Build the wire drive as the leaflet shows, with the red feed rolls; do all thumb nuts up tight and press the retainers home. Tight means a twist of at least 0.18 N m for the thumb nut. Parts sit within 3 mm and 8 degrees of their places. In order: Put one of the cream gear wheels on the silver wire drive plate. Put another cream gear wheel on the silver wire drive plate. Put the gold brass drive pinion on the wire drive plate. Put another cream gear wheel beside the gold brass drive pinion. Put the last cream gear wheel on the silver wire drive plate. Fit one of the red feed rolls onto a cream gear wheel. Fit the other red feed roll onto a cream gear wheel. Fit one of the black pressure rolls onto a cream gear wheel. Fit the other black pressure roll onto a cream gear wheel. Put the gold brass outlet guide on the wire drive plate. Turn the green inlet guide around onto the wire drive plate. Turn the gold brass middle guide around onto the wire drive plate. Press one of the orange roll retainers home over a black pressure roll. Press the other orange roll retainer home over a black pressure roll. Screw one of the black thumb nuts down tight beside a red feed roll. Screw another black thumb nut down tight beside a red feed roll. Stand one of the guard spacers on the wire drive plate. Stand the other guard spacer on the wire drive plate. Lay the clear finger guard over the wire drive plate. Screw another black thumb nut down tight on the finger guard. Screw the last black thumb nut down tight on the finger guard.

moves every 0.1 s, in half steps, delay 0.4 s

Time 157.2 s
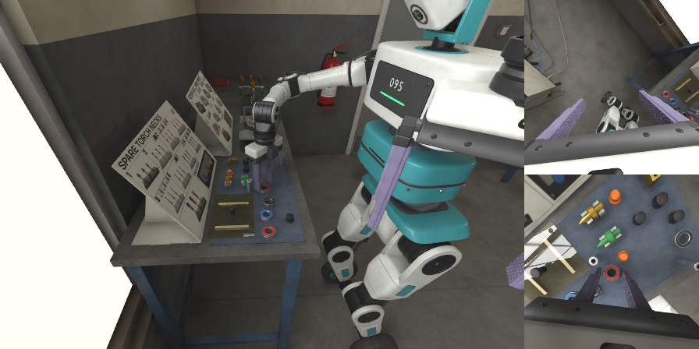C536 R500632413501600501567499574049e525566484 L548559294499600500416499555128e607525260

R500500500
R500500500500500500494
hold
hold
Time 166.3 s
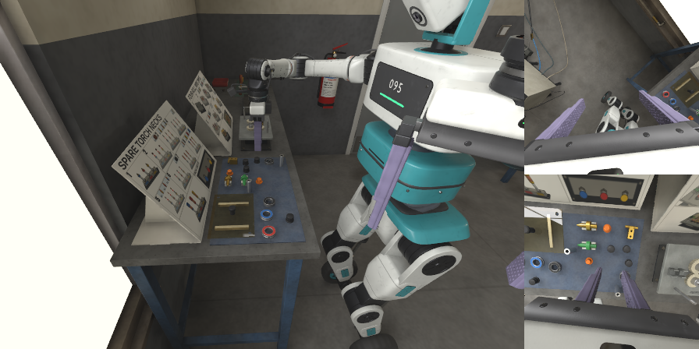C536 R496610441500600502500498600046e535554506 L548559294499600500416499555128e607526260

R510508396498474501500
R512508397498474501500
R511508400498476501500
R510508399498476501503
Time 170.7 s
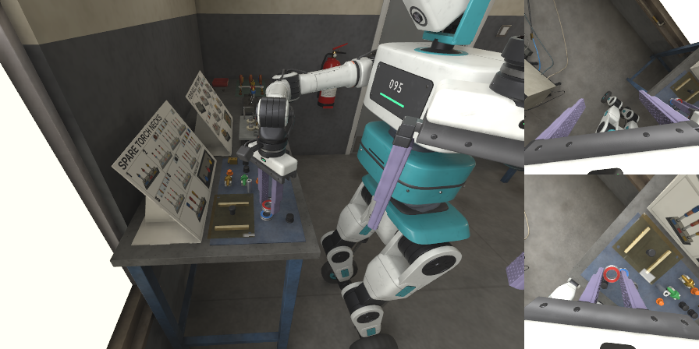C536 R504614370499600501439499579038e517555445 L548559294499600500416499555128e607526260

R491492600
R490490601
R490492601
R491494600
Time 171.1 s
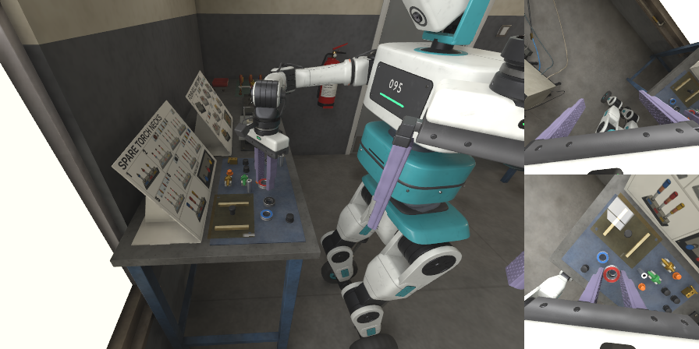C536 R501611392499600500439499579038e517555465 L548559294499600500416499555128e607526260

R489492600
R487492601
R489494600
R490494599
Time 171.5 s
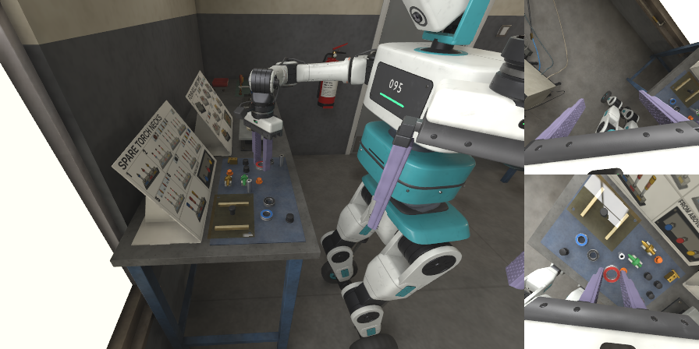C536 R499610414499600500439499579038e522554485 L548559294499600500416499555128e607526260

R490492599
R490490599
R489490597
R489492600
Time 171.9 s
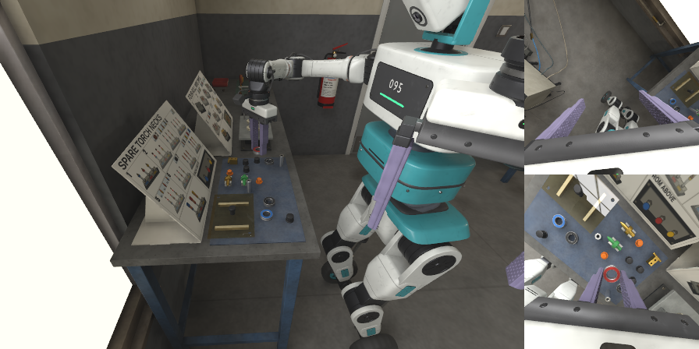C536 R496608436499600501439499579038e532552501 L548559294499600500416499555128e607526260

R490494601
R493496602
R497496601501496502500
R502496597501492502500
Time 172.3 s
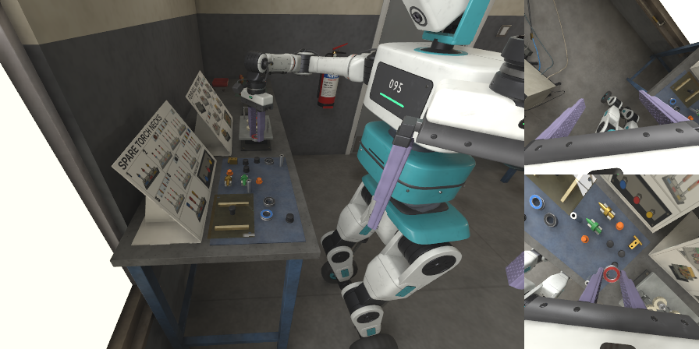C536 R494606457499600501439499579038e543551513 L548559294499600500416499555128e607526260

R513498588502486499500
R518500576502484499500
R518500560500484500500
R517498546500486500500
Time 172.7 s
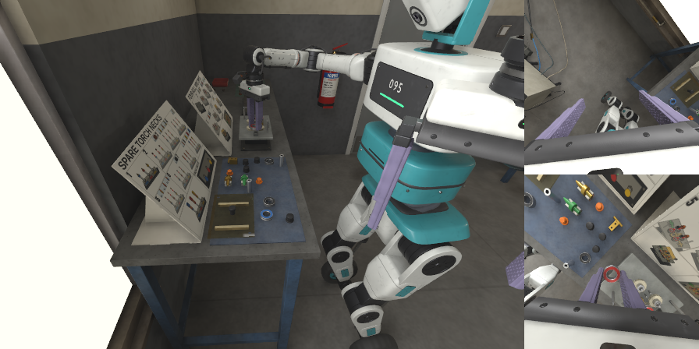C536 R492605479499600501438499578038e554549521 L548559294499600500416499555128e607526260

R514506533502490499500
R508516522
R505518512501498502500
R501514504
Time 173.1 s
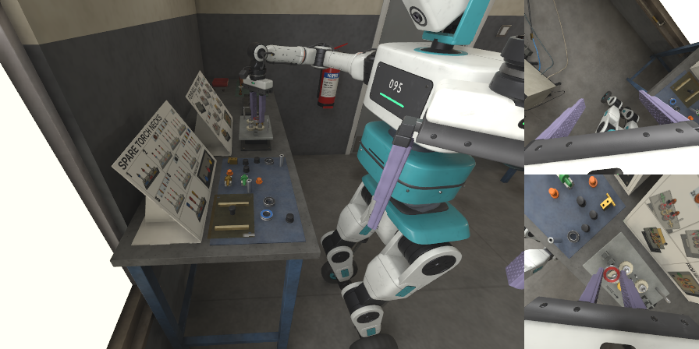C536 R495605496499600501429499571038e563547526 L548559294499600500416499555128e607526260

R500508500500500500500
hold
hold
hold
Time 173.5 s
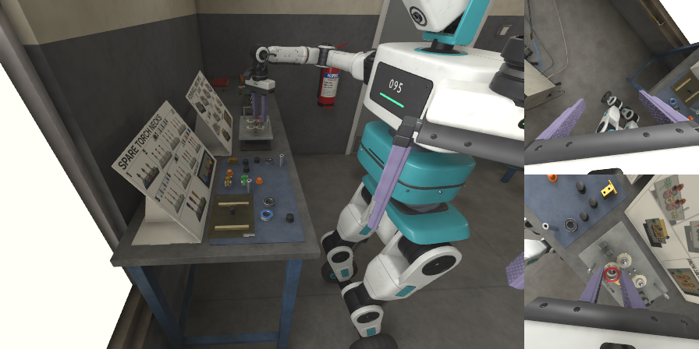C536 R497608502499600501426499567038e567547528 L548559294499600500416499555128e607526260

R500502500
R501506502
R503510503
R503512503
R501514502
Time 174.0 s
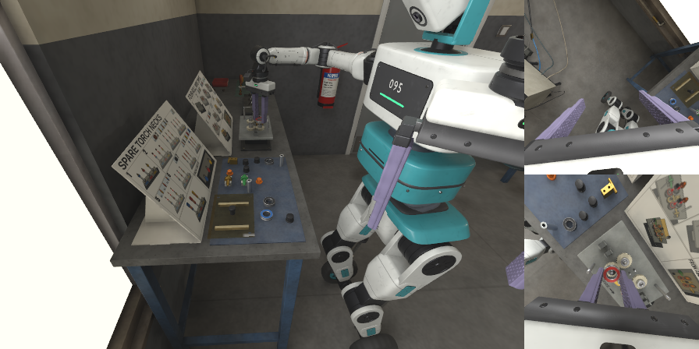C536 R497609502499600501426499567038e567547528 L548559294499600500416499555128e607526260

R498514501
R500514500
R500512497
R499510498
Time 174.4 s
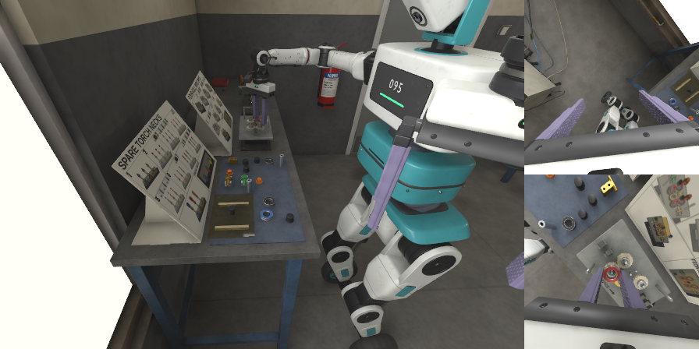C536 R497611502499600501426499567038e568547528 L548559294499600500416499555128e607526260

R499508498
R500504500
hold
R500500500
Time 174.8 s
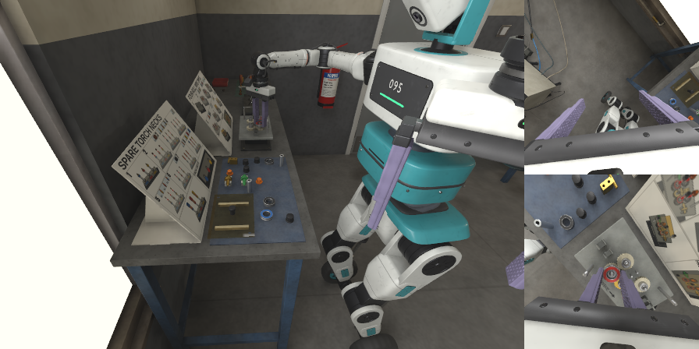C536 R497614502499600501426499567038e568547528 L548559294499600500416499555128e607526260

hold
R500500500500500500514
R500500500500500500508
hold
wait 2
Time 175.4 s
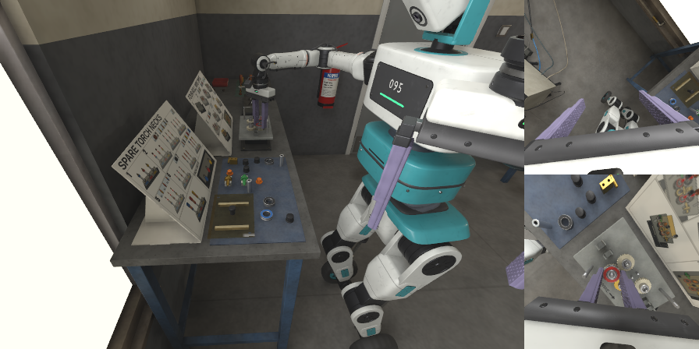C536 R497615502499600501426499567038e567548528 L548559294499600500416499555128e607526260

hold
hold
hold
hold
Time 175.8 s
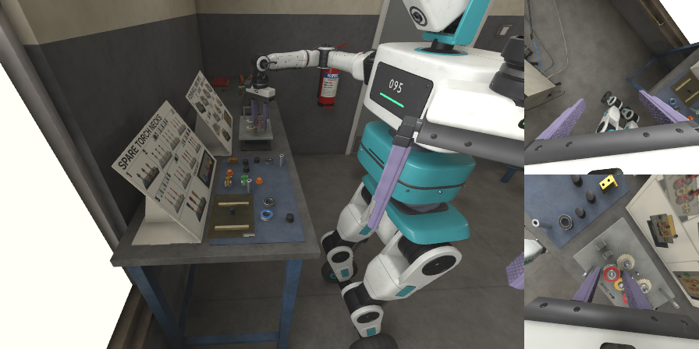C536 R497615502499600501426499567052e567548528 L548559294499600500416499555128e607526260

R500494500
R500486500
R500472500e500488500
R497462497
R491464479500502500500
R485474456500504500500
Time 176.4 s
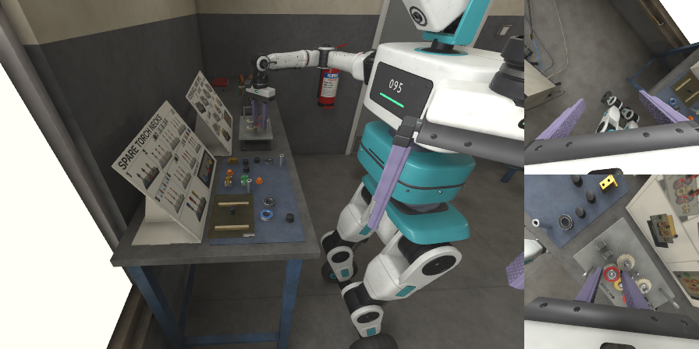C536 R497615502499600501426499567046e567548528 L548559294499600500416499555128e607526260

R479484437500508500500
R479496424500510500500
R489504411500508500500
R501508403500508500500
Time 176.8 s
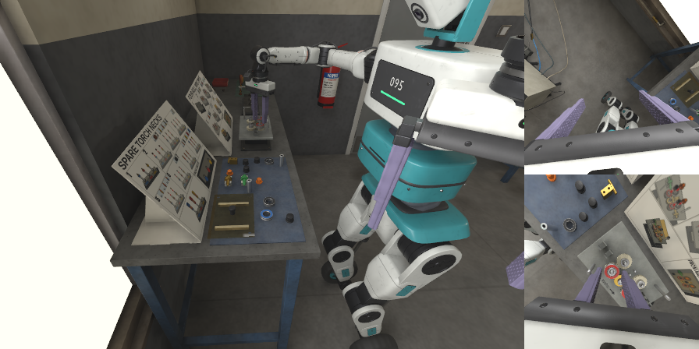C536 R496608500499600501426499568046e566546527 L548559294499600500416499555128e607525260

R510510399500506500500e456506474
R512512397499506498500
R513510399499506498500
R513510402500506500500
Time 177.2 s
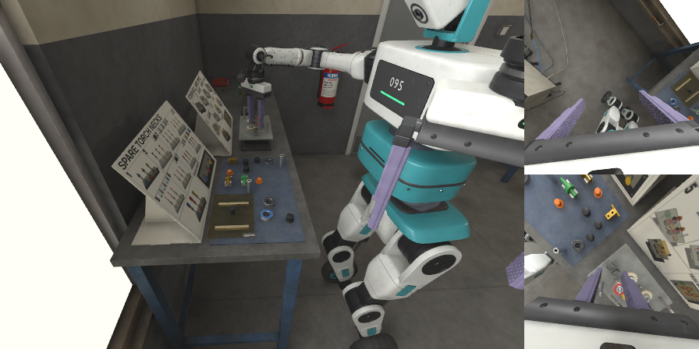C536 R493606484499600501431498572046e556548523 L548559294499600500416499555128e607525260

R513510402498506501500
R514510401497506500500
R516512399499506498500
R516514399500506500504
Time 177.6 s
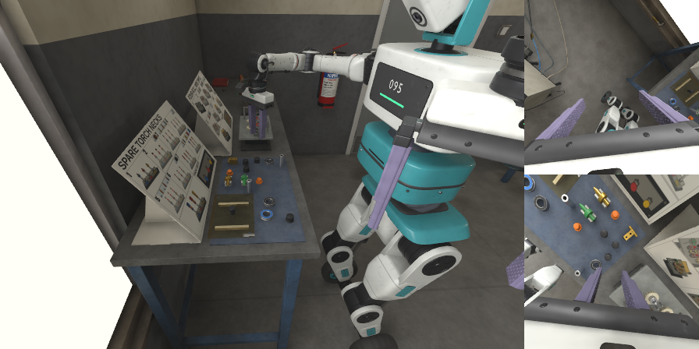C536 R495609462500600502434499575046e546550516 L548559294499600500416499555128e607526260

R516514396498506501500
R516514396498506501500
R516514399500506500500
R513514402500506500504
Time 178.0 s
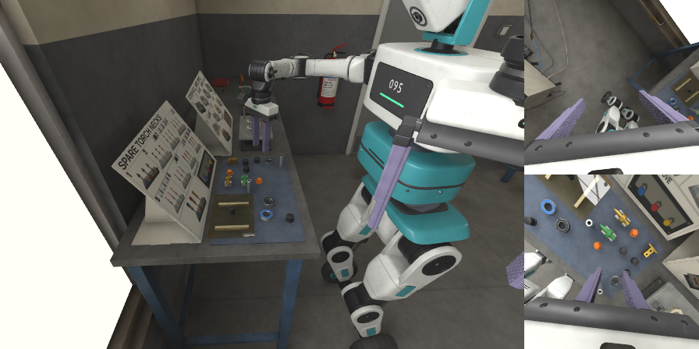C536 R498611440500600501438499578046e535554505 L548559294499600500416499555128e607526260

R511512409498506501497
R513514417497504500500
R510520430497504500500
R507530442
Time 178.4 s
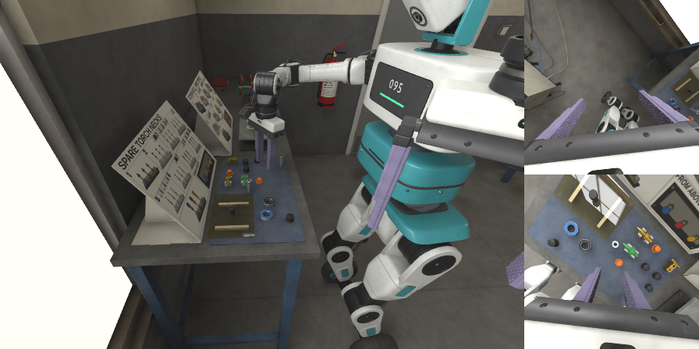C536 R502614418500600502442498581050e525557488 L548559294499600499416500555128e607526260

R504544463498502501500
R501554486
R500550497
R500540500
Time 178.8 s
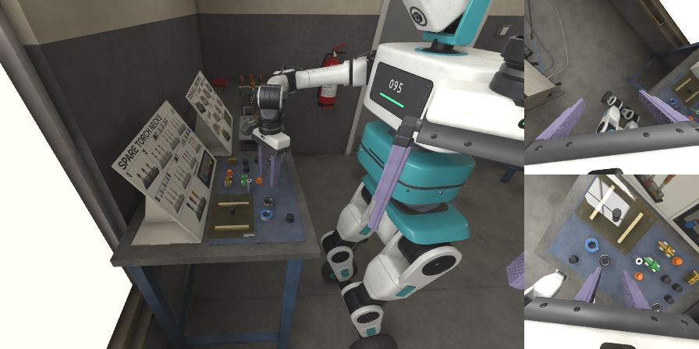C536 R504618400500600502445499583047e519559473 L548559294499600499416500555128e607526260

R500532500
R501528502
R501522502
R500516500
